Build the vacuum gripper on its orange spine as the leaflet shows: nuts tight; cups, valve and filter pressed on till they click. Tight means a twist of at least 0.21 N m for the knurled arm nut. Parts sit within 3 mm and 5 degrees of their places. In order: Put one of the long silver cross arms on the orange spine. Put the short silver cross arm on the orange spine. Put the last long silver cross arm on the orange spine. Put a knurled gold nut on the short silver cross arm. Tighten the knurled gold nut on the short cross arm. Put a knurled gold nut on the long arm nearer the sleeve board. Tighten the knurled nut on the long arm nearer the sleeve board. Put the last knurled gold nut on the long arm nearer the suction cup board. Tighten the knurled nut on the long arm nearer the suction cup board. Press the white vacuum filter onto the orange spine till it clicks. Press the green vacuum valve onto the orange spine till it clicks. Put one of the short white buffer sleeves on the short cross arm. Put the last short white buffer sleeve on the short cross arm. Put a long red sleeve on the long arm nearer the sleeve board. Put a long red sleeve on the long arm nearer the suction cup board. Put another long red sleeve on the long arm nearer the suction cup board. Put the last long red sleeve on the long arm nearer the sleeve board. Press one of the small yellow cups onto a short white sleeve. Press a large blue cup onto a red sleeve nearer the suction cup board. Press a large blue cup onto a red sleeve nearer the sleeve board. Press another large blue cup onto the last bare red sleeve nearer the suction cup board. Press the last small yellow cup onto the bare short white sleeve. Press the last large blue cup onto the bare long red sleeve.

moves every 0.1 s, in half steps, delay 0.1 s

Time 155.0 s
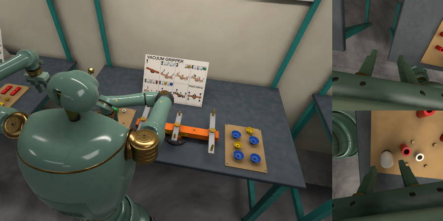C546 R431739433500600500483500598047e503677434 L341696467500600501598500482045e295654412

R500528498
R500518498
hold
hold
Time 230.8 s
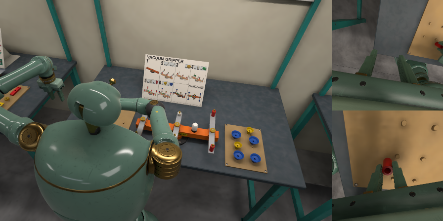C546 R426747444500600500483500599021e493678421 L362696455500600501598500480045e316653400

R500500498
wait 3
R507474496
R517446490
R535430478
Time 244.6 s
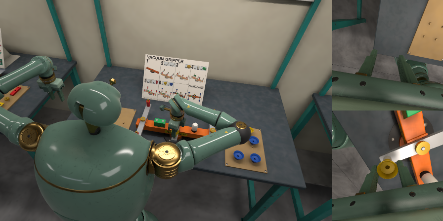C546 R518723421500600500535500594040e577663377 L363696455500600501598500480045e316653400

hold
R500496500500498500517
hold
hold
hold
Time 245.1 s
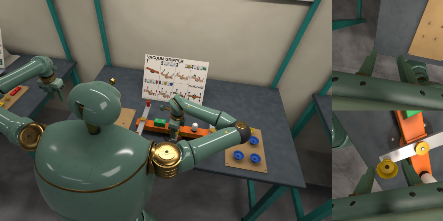C546 R518722421500600500534500594057e577663377 L362696455500600501598500480045e316653400

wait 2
R507472496500502500500
R520446495
R548442490500504500500
R577452483500508500500
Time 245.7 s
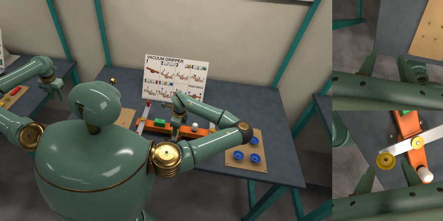C546 R522715420500600501535500594057e578661375 L362696455500600501598500480045e316653400

R594472479500510500500
R603492479498510500513
R606504480498510500500
R605512477499510498500
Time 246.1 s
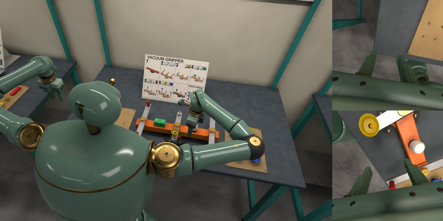C546 R542710416499600501542500591070e583659358 L363696455500600501598500480045e316653400

R605518477499510498500
R605518477500508498500
R607518478500508498500
R607518478499510498500
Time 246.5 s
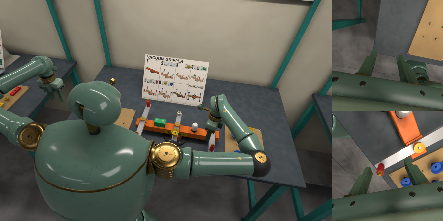C546 R565713412499600501548500588070e584662343 L362696455500600501598500480045e316653400

R606518480499510498500
R604516479500510498500
R605516477500510498500
R607518478500510498500
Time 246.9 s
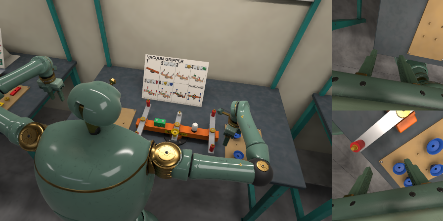C546 R587717407499600500554500584070e583662335 L362696455500600501598500480045e316653400

R604520479499510498500
R604524479499510498500
R602532481500510498500
R596542481500508498500
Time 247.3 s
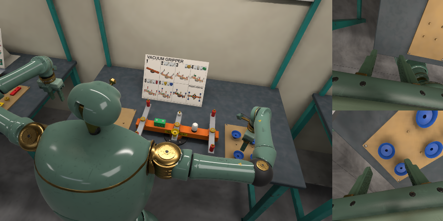C546 R610722403499600500560501580070e583663335 L363696455500600501598500480045e316653400

R583558482500508498500
R566568486499506498500
R541560492
R519544497501502496500
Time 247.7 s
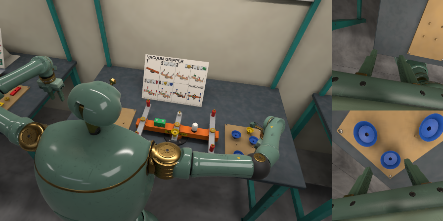C546 R626734399499600499564501577070e584664342 L363696455500600501598500480045e316653400

R504524499
hold
hold
hold
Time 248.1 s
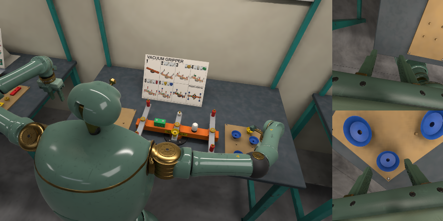C546 R627739399500600500565500576070e584666344 L362696455500600501598500480045e316653400

R502526500
R502548500
R500548500
R500532500500500500500
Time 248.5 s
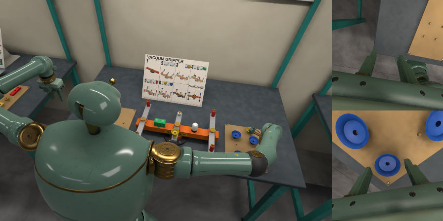C546 R627745399500600500565500576070e584667346 L363696455500600501598500480045e316653400

R500514498
hold
R500500500
hold
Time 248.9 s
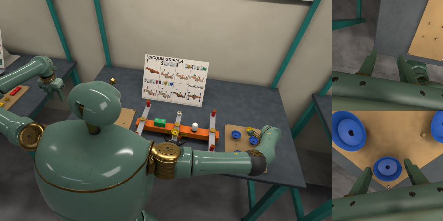C546 R627749399500600500565500576070e584668347 L362696455500600501598500480045e316653400

R500500500500500500473
hold
hold
hold
hold
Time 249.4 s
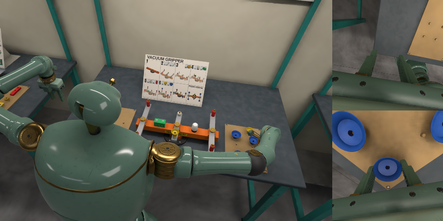C546 R627749399500600500565500576054e584668347 L363696455500600501598500480045e316653400

hold
R494468500
R483438502
R460422502
R442422502
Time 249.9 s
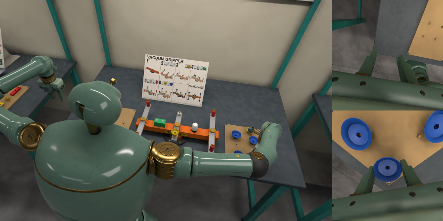C546 R625740400500600500565500576054e584666344 L363696455500600501598500480045e316653400

R424426505
R414436507
R405446507
R403454506
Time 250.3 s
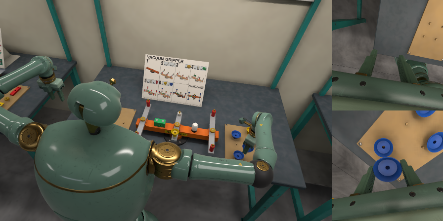C546 R608725401501600500565499576054e583663334 L363696455500600501598500480045e316653400

R399458507
R399462507
R397462508
R399464509
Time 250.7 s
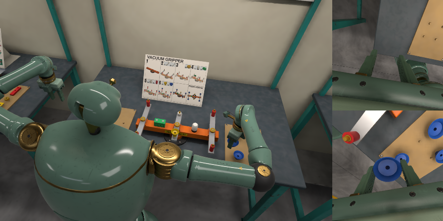C546 R587716403501600500565499576054e582661330 L363696455500600501598500480045e316653400

R399468509
R407474507
R429488504
R454500503
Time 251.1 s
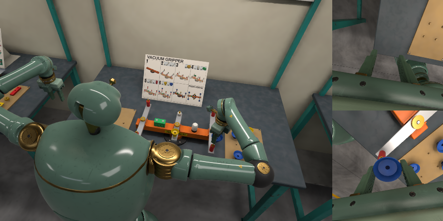C546 R567710405501600500565499576054e583661333 L362696455500600501598500480045e316653400

R475504500
hold
hold
hold
R508504494
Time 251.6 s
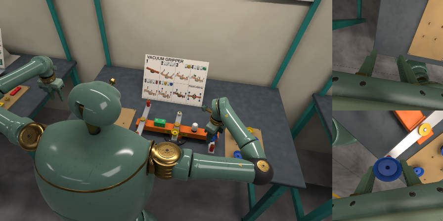C546 R562711405500600500565500576054e583661335 L363696455500600501598500480045e316653400

R514508487501500502500
R514510485503500503500
R511512488
R508514494
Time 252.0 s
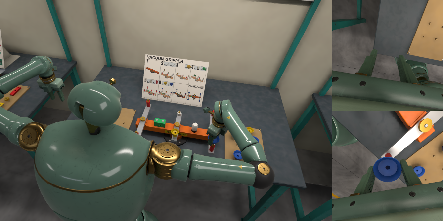C546 R565712403499600501565500576054e583661332 L363696455500600501598500480045e316653400

R502516499
R500516500
R500514498
R500514500
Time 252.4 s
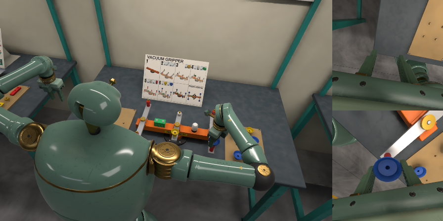C546 R565716402499600501565500576054e582661330 L362696455500600501598500480045e316653400

R500512500
R500510500
R500512500
hold
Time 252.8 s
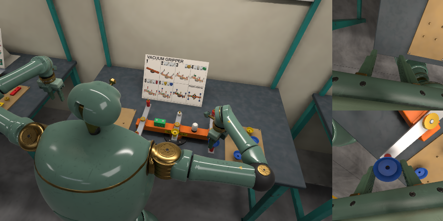C546 R566718402498600501565500576054e582661330 L362696455500600501598500480045e316653400

hold
hold
R500504500
R500498500
R500496502
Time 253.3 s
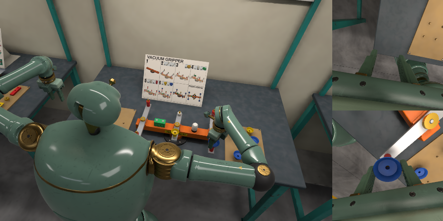C546 R566718402498600501565500576054e582661330 L362696454500600501598500480045e316653400

hold
hold
hold
R498496501502500500516
hold
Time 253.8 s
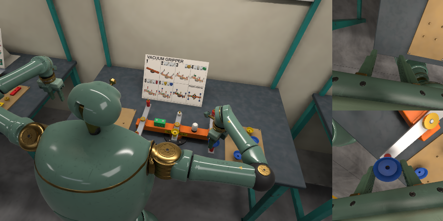C546 R566718402498600501565500576054e582661330 L363696455500600501598500480045e316653400

hold
hold
hold
hold
R506474500
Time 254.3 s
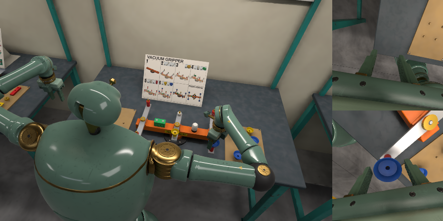C546 R565718402498600502565500576070e582661330 L363696455500600501598500480045e316653400

R515450500
R535454499498500500500
R558472500
R578500502
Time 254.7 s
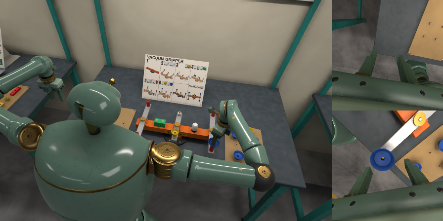C546 R571709402498600501565500576070e582660330 L362696455500600501598500480045e316653400

R588526502
R590542503499500498500
R586552504
R578562503
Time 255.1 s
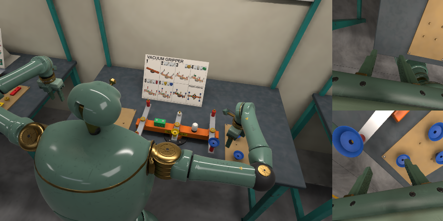C546 R589715403498600500565501576070e582660330 L363696455500600501598500480045e316653400

R572572502
R558578500
R539578500499500498500
R520564501
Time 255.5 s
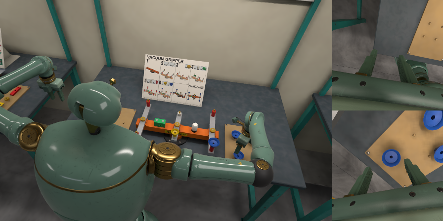C546 R603731403498600500565501576070e583662334 L363696455500600501598500480045e316653400

R508544502
R502522500
hold
hold
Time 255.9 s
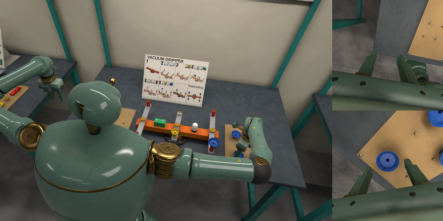C546 R605739403499600499565501576070e583664337 L363696455500600501598500480045e316653400

R500500498
R500504500
R500526500
R500546500
R500544500
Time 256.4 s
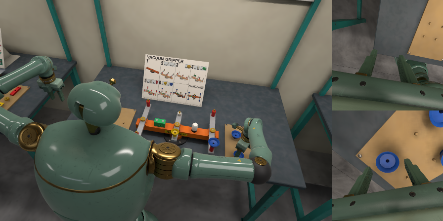C546 R605741403499600499565501576070e583665338 L362696455500600501598500480045e316653400

R500530498
R500516498
hold
hold
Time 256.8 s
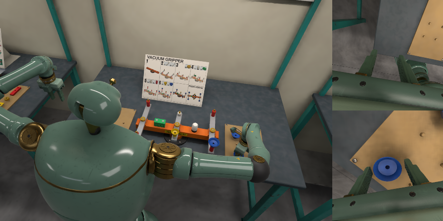C546 R605749403499600499565501576070e584666340 L363696455500600501598500480045e316653400

hold
R498498500500500498473
hold
hold
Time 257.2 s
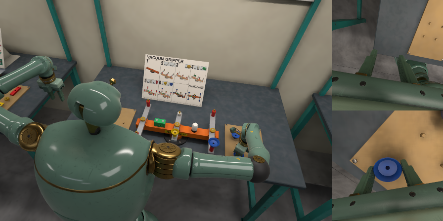C546 R605749403500600500565500576055e584666340 L363696455500600501598500480045e316653400

hold
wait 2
R500468500
R500434500
R498408500
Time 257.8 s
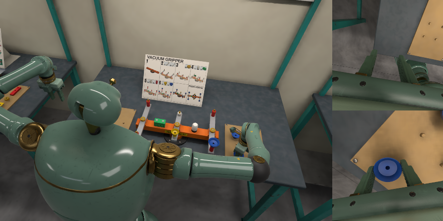C546 R605746404500600500565500576055e583666339 L363696455500600501598500480045e316653400

R494398499500498502500
R483394502500496502500
R467398506500494500500
R449408507500490500500
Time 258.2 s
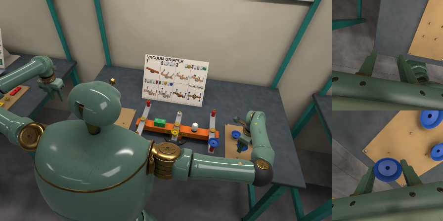C546 R603725404500600500564500577055e583662334 L363696455500600501598500480045e316653400

R429422511500488502500
R412442514498486501500
R400460518498482501500
R394478518500480502500
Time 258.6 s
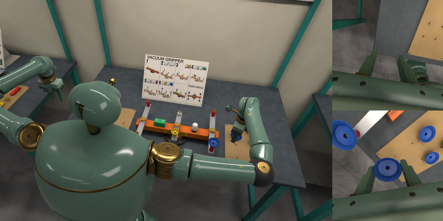C546 R589708406500600500557500582055e583660334 L363696455500600501598500480045e316653400

R390490519500480502500
R390494519500480502500
R390496519500480502500
R390498517500482502500e501502560
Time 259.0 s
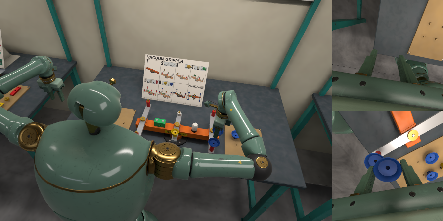C546 R566705410500600500544500590055e584662341 L362696455500600501598500480045e316653400

R388498519500480502500e500496566
R388496517500480500500e492496579
R390496517500480502500e489506584
R389496515500480502500
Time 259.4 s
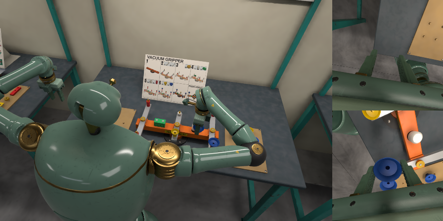C546 R543704414501600500531500595055e583662355 L362696455500600501598500480045e316653400

R387496512500480502500
R389496513501480502500
R388496510500480502500
R386496508500480502500
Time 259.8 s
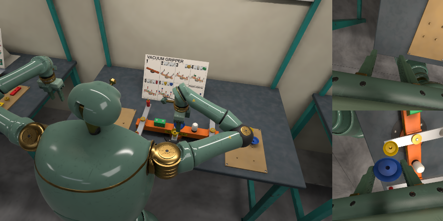C546 R519703417501600500517500599055e577663377 L363696455500600501598500480045e316654400

R386496508500480502500
R387496506500480502500
R390498503501482502500
R390500501501482502500
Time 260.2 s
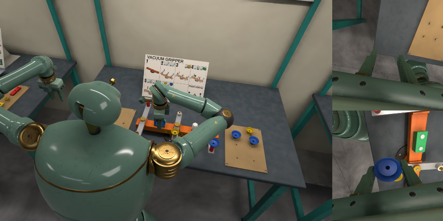C546 R495702419501600499502501600055e562664399 L362696455500600501598500480045e316654400

R388504500500480502500
R395514500500482500500
R405528498500484500500
R436534498501488502500
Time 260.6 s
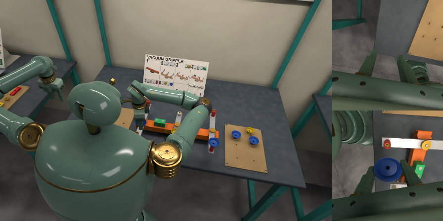C546 R472704419501600500489500599055e542664414 L362696455500600501598500480045e316654400

R467534500
R490522499
hold
hold
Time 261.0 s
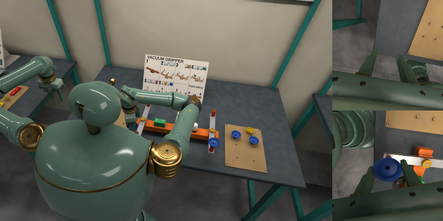C546 R463710419500600500483500599055e534668418 L363696455500600501598500480045e316654400

hold
R510504501
R520510501
R522512502
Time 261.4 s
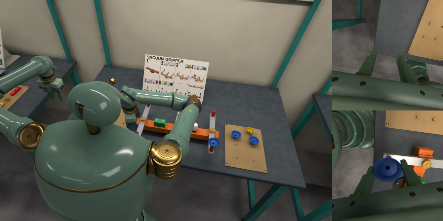C546 R463711419500600500483500599055e535669417 L362696455500600501598500480045e316654400

R516512502
R510514501
R502518499
R500516498
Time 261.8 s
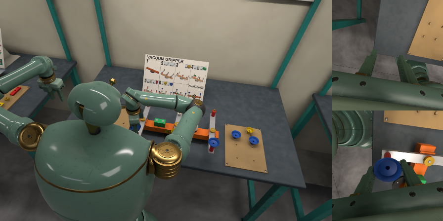C546 R467714420500600500483500599055e539670415 L362696455500600501598500480045e316654400

R500512500
R500512500
R500512500
R500512500
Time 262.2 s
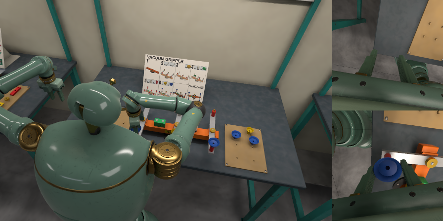C546 R467717420500600500483500599055e539672415 L362696455500600501598500480045e316654400

R500512500
R498512500
hold
hold
